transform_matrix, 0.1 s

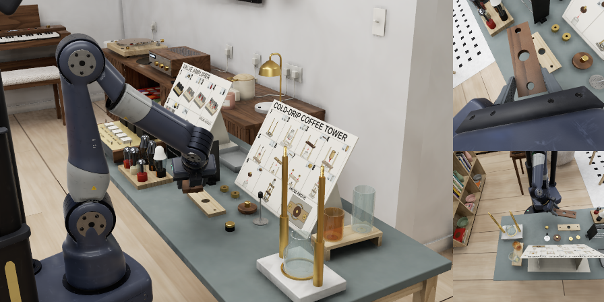R 382 15 127, 35 57 -75, 85 -52 0, 55. Base. Camera -497 -1098 762, 63 69 -36, 73 -68 -2
matrix: 0.392 0.852 0.348 0.382 0.634 -0.524 0.569 0.015 0.667 -0.002 -0.745 0.127; gripper: 0.055
base: 0.000 0.000 0.000

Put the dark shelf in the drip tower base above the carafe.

matrix: 0.399 0.842 0.362 0.382 0.623 -0.539 0.567 0.014 0.673 0.000 -0.740 0.130; gripper: 0.045
